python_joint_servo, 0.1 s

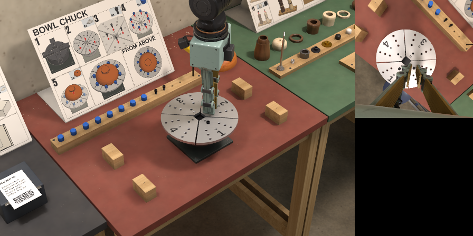R joints -29 35 122 -1 23 167, 582 308 120, 0 -1 -100, 69 -73 0, 16. Torso joints 155. Camera -531 977 1192, 67 -34 -65, -47 -88 -3
arm.servo_j([-0.511, 0.603, 2.132, -0.012, 0.410, 2.908])
arm.gripper.move(0.016)
torso.move(0.155)

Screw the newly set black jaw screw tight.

arm.servo_j([-0.511, 0.602, 2.133, -0.012, 0.409, 2.866])
